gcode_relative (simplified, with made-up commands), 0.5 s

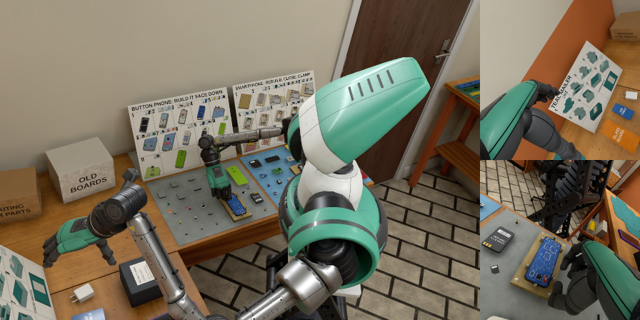R 274 -389 862, -11 -5 -99, -51 86 2, 10, tips 18 29 106, 18 65 108, 7 43 74, -10 40 66, -21 39 59. L 530 276 1293, 0 0 -100, -100 0 0, 96, tips 15 12 123, 21 -106 124, 4 -106 125, -13 -107 122, -28 -104 102. Base. Camera 237 854 2098, 0 -76 -64, -99 -9 11

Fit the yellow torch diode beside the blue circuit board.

T1 G91 G1 X69.5 Y65.0 Z-3.4 A0.7 B-0.5 C0.0 S4.9
T1 M100 (thumb) 0.1 3.4 -0.5
T1 M100 (index) 0.7 -4.3 -0.4
